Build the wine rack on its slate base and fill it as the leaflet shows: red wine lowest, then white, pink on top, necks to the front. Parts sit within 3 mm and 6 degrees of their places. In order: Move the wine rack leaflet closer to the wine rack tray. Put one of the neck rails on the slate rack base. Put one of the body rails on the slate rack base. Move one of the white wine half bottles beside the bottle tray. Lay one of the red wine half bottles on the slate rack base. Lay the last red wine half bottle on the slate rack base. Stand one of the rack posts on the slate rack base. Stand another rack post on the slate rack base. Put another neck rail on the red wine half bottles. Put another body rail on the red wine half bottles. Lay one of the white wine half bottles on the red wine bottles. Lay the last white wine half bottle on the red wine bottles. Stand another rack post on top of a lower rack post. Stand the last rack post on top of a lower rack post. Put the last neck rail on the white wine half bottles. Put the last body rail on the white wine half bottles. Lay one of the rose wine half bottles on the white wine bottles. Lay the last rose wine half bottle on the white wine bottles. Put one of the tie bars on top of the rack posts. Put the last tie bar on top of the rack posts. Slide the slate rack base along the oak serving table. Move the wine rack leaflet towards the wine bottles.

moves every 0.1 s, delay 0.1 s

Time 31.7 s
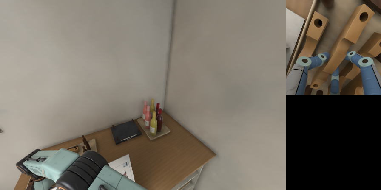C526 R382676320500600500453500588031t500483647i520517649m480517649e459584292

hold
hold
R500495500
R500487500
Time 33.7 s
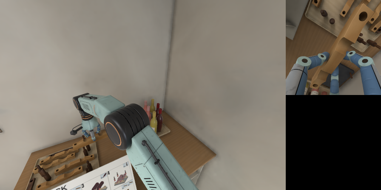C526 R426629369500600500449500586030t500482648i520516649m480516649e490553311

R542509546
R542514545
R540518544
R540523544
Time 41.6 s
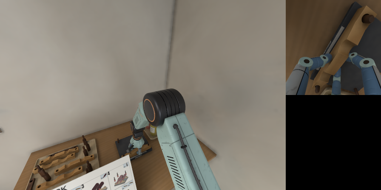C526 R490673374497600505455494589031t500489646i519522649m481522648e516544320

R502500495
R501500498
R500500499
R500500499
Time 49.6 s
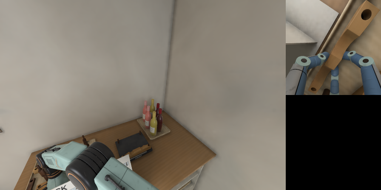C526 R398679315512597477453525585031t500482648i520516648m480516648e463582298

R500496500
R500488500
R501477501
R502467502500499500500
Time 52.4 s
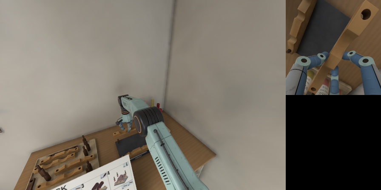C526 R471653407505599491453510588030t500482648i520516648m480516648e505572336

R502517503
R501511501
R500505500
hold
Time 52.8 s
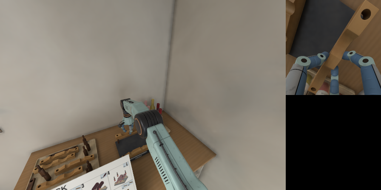C526 R472661409505600491455510589030t500482648i520516648m480516648e506577339

hold
hold
R500500500
R500502501
R500503502499499501500
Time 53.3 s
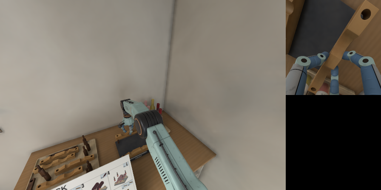C526 R472662409505600491454510589030t500482648i520516648m480516648e506577339

R500503502
R500504501
R500504500500500501500
R500505500
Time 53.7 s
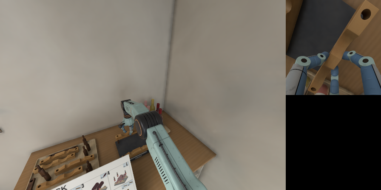C526 R472664410504599491454510588030t500482648i520516648m480516648e506579340

R500505500
R500505500
R500505500
R500505500
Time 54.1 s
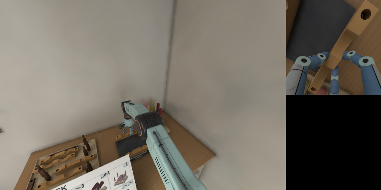C526 R472666410503600491454510588030t500482648i520516648m480516648e506579340

R500505500
R500506500
R500506500
R500505500
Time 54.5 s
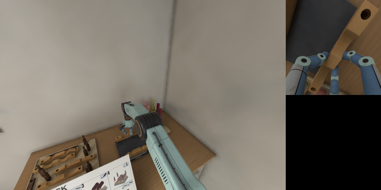C526 R472668410503600490454510588030t500482648i520516648m480516648e506581340

R500505500
R500505500
R500505500
R500505500
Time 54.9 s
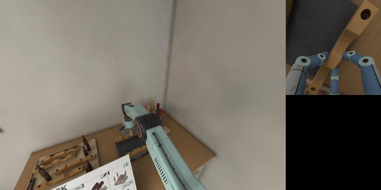C526 R472671410503600491454510588030t500482648i520516648m480516648e506582341

R500506499
R500506500
R500505500
R501505500
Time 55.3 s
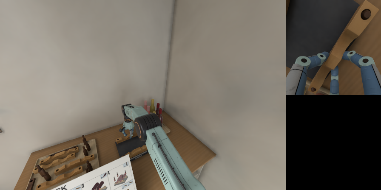C526 R472673410503600490454510588030t500482648i520516648m480515648e505583341

R500504500
R500504500
R500503500
R500502500
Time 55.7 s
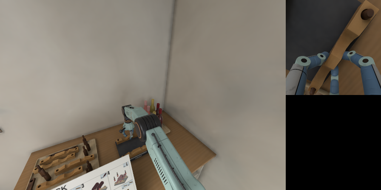C526 R472675410503600491454510588030t500482648i520516648m480515648e505584341

hold
hold
Rt500520490i498496499m501496499
Rt500507498i499499500m500499500
Rt500499500i501500500m499500500
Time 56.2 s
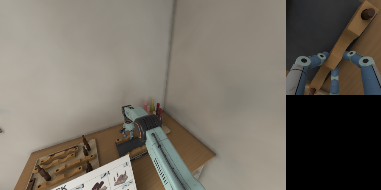C526 R472676410503600491454510588030t500482648i520516648m480516648e505585341

Rt500495501i503499500m498499500
Rt500494499i505500499m496500499
Rt500481498i515504498m485504498
Rt500472498i526510497m474510497
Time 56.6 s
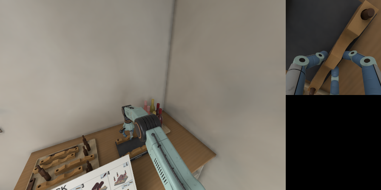C526 R472676410503600491454510588038t500477648i523518648m477518648e505584341

Rt500466499i530514499m470514499
Rt500476500i520510500m480510500
Rt500487500i509505500
hold
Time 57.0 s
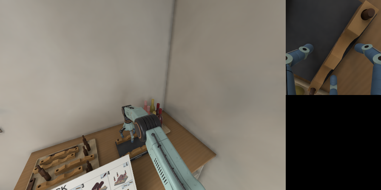C526 R472676410503600491454510588102t500442647i552530647m449530647e505584341

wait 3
R500499500
R500493500
R500486500
R500479500500497499500
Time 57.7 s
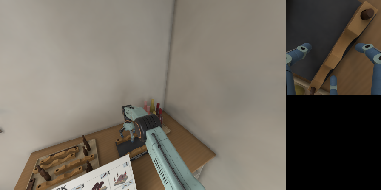C526 R472675410503600490454510588104t500440647i552530647m448530647e505584341

R501475499501493498500
R502476499502486495500
R504480499503478493500
R505484499503472490500
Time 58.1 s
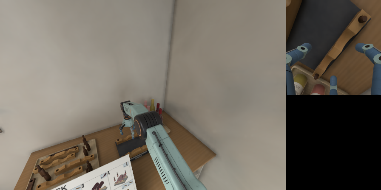C526 R472666410506600492447510584104t500440647i552530647m448530647e505578339

R505487499502469489500
R506489499501468487500
R507491499499468486500
R507492499498469485500
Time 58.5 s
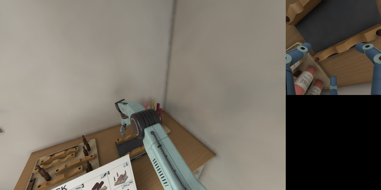C526 R476659409524597503416519551104t500440647i552530647m448530647e502573335

R508493499497469485500
R509493499495470484500
R509494499494471483500
R509496499493471482500
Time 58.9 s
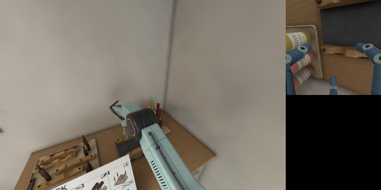C526 R480655409541590514409540506104t500440647i552530647m448530647e498570332

R510496499491472482500
R510497498490473481500
R510498499489473480500
R510499499488475479500
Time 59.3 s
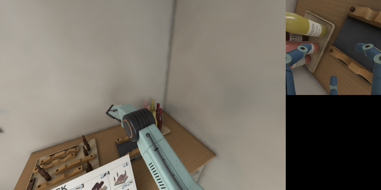C526 R484653409554581522425558469104t500440647i552530647m448530647e496569329

R510500499488477479500
R511501500487478478500
R511502500485478478500
R510503499484479477500
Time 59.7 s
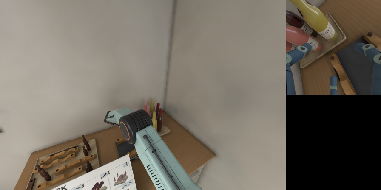C526 R490652409569565533469567432104t500440647i552530647m448530647e493570328

R510503499484481476500
R510505499483483476500
R510506499482484475500
R511507500483486475500
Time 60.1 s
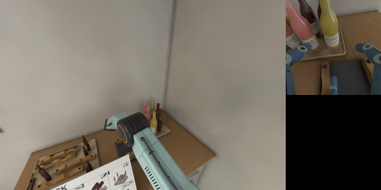C526 R494653409578548540513550414104t500440647i552530647m448530647e491574328

R512508501483487475500
R513508502485490478500
R514507503487492482500
R516508505490495486500
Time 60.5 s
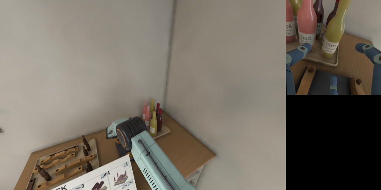C526 R500656410584530546542517411104t500440647i552530647m448530647e489581330

R518507507493497491500
R515506507497498496500
R510503505
R504501502500500500500
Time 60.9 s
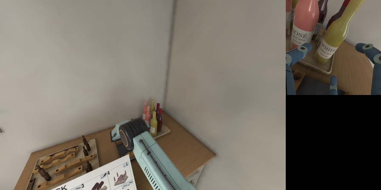C526 R507659412585523547549500413104t500440647i552530647m448530647e491584332

hold
R500500500
hold
R501500500
R504501502
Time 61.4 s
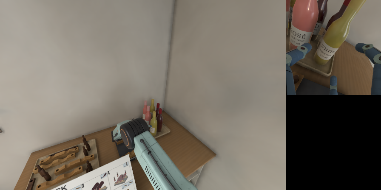C526 R508659413585523547549500413104t500440647i552530647m448530647e491584333

R508502505
R516504510
R523506513
R525507514
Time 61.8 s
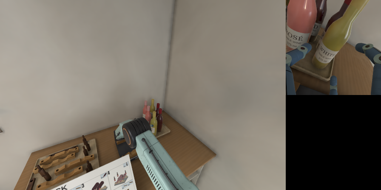C526 R513660416585523547548500413104t500440647i552530647m448530647e493585335

R523506513
R518505510
R515505508
R510504506
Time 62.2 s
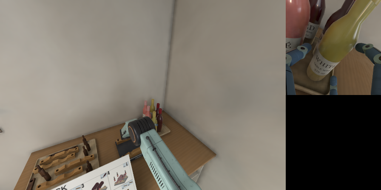C526 R522663421585523547549500413104t500440647i552530647m448530647e498586338

R507502504
hold
hold
hold
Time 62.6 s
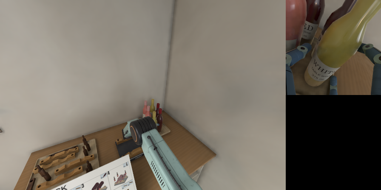C526 R524663423585523547549500413104t500440647i552530647m448530647e500587340

Rt500524500i482489500m518489500
Rt500520503i486491502m515491502
Rt500515504i491495504m509495504
Rt500510504i492495503m508495503
Rt500511504i492495503m507494503
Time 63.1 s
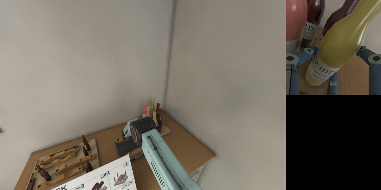C526 R524663423585523548549500413078t500453650i541524649m459524649e500587339

Rt500515502i493494503m507493503
Rt500518500i493493502m507492502
Rt500518499i491489501m509489501
hold
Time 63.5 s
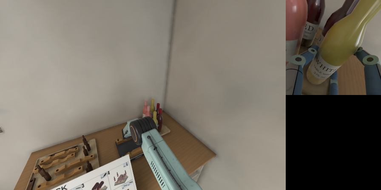C526 R524663423585523548549500413075t500455654i539524653m461525653e500587339

Rm508488500
hold
hold
Rt500535492i493494498m506494498
Ri491493498m509493498
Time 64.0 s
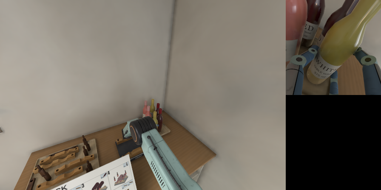C526 R524663422585523548549500413074t500455654i538524654m462524654e500587339

Rm509492498
Rt500528493i491485498m509486498
Rm509484499
hold
hold
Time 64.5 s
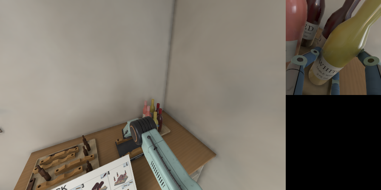C526 R524663423585523548549501413074t500462654i538530652m462530653e500587339

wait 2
R501495499
R501489499
R499485499
R497485497
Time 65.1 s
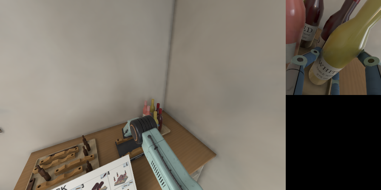C526 R524662422585523547549500413074t500462653i537530652m461530653e501585339

R493486493501501500500
R493489489500503500500
R505490487500505500500
R522489487500508500500
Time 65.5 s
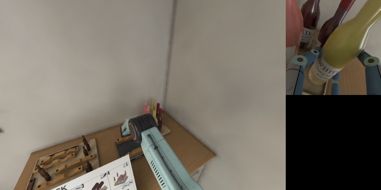C526 R522656419586523545546500411074t500462653i536530652m461530653e500581337

R537488487501512501500
R545488487502515502500
R546489488502516502500
R543490489502514501500
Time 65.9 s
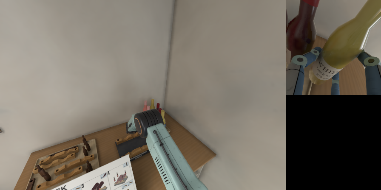C526 R536652414592524532532502405074t500462653i536530652m461530653e506575338

R537497490501511500500
R528504491500507500500
R516513494498503499500
R507518497497501499500
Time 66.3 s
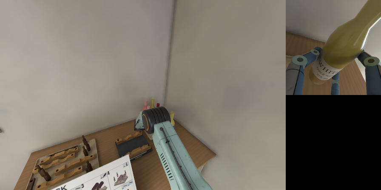C526 R553652409595525516516504401073t500462653i536530652m461530653e513574341

R502516499
R500509499
R499504499
hold
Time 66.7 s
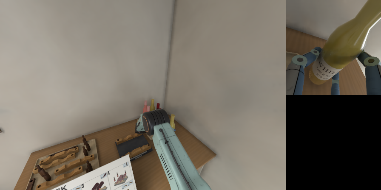C526 R555658408596525515515501401073t500462653i536530652m461530653e514578343

hold
R500498500
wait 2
R500503500
R500507500
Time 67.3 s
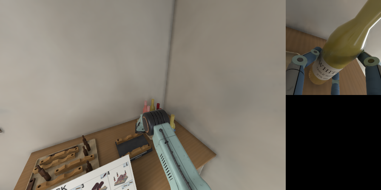C526 R555658408596525515516501401073t500462653i536530652m461530653e514579343

R500509500499500500500
R500510500
R500509499
R500506499
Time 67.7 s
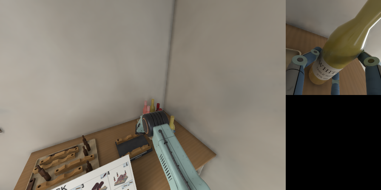C526 R555662409596525515515500401073t500462653i536530652m461530653e514582344

R500503500
R500502500
hold
hold
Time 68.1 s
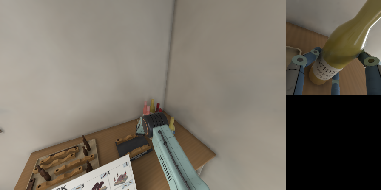C526 R555664409596525515515500401073t500462653i536530652m461530653e514583344

Rt500505499i510506500m490506500
Rt500485497i521510498m479510497
Rt500489496i522509497m478509497
Rt500490495i522508495m480507495
R500501500t500488495i511502496m495499497
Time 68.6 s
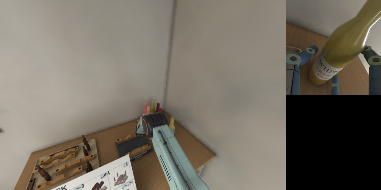C526 R555665409596525515516500401106t500452650i555538651m443539651e514584345

Rt500496498i503498498m498498498
Rt500501499i499496499
Rt500506500i498496499m501497499
Rt500505500i499497499m502497499
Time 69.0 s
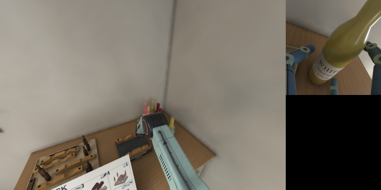C526 R555665409596525515516500401113t500448647i560537648m439537648e514584345

Rt500503499
Rm503498499
hold
R499499500
R494498499
R487496498
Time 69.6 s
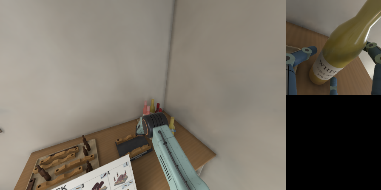C526 R555665409596525515516500401105t500453646i560535647m444533647e514584345

R478494496
R472492495500498500500
R470492497500492501500
R473493499500486501500
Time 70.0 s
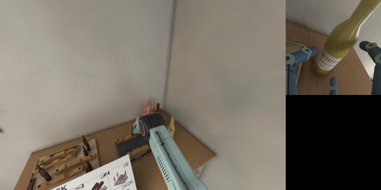C526 R546662407595525517517500401105t500453646i560535647m444533647e509582342

R473494503501478500500
R472494507501472499500
R474494508500473499500
R478496508499476499500
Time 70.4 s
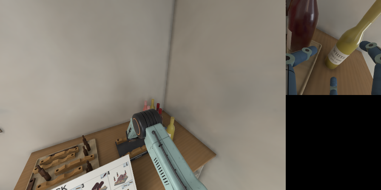C526 R533659409586525545546501411105t500453646i560535647m444533647e504573336

R482497509500479498500
R487498510500483498500
R496501513500489499500
R504503516501494500500
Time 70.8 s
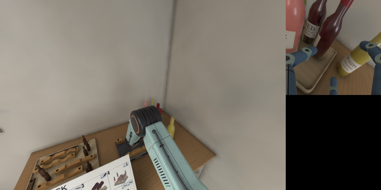C526 R525658414568523569572499430105t500453646i560535647m444533647e503568333

R506503514501497501500
R505502509
R503501503
hold
